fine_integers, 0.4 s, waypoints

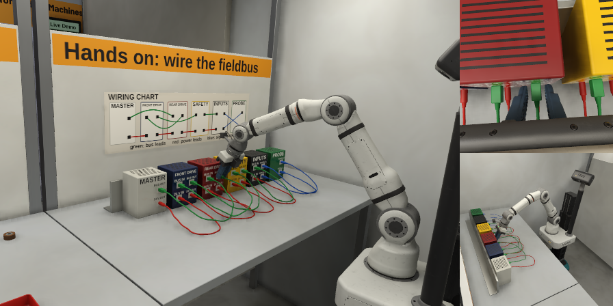R 744 45 101, 47 -4 -88, -9 -100 1, 25. Base. Camera -143 1169 510, 59 -78 -21, -79 -61 6
74394,4521,10075,30216,-1269,7506,2529,0,0,0

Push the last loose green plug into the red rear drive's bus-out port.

73553,4655,11304,30225,-1192,7543,4956,-46,1,0
